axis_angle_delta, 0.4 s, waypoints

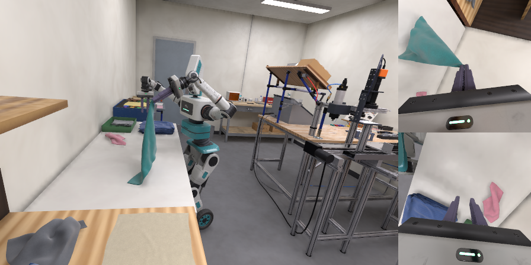R 440 -197 1093, 0 0 -100, 100 0 0, 32. L 569 391 1283, 83 -10 -54, 54 39 75, 3. Base. Camera 964 1470 1455, -53 -80 -29, -85 52 9

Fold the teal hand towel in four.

right position: 0.0 0.0 0.0
left position: -1.3 -1.1 2.9; rotation: 0.63 -0.66 -0.42 4.3; gripper: 0.0
base: 0.0 0.0 0.0
